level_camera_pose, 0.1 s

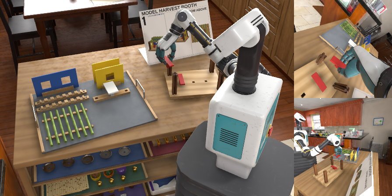R 83 904 1372, 4 100 -1, -86 3 -50, 19, tips 16 28 124, 20 62 125, 4 61 125, -13 59 122, -28 58 110. Base. Camera 1076, -1 64 77, 100 2 0
R521726593504600499414503450019t500500500i500500500m500500500r500500500l500500500 B500500500

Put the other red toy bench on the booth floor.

R521726593504600499414503450004t499520494i500489496m500494498r501497498 B500500438
